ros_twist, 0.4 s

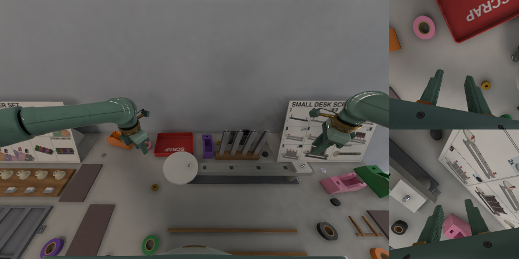R 454 -498 156, -1 0 -100, 85 -53 -1, 37. L 464 228 131, 0 0 -100, -60 -80 0, 37. Base. Head 0 47. Camera 146 0 593, 68 0 -73, 0 -100 0

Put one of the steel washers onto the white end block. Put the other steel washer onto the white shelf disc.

right_twist: {linear: {x: -0.047, y: -0.207, z: -0.148}, angular: {x: 0.01, y: -0.01, z: -1.20}}
right_gripper: {position: 0.037}
left_twist: {linear: {x: 0.047, y: 0.248, z: -0.067}, angular: {x: 0.00, y: 0.01, z: -0.15}}
left_gripper: {position: 0.037}
cmd_vel: {linear: {x: 0.000, y: 0.000}, angular: {z: 0.000}}
head: {pan: 0.00, tilt: 0.00}
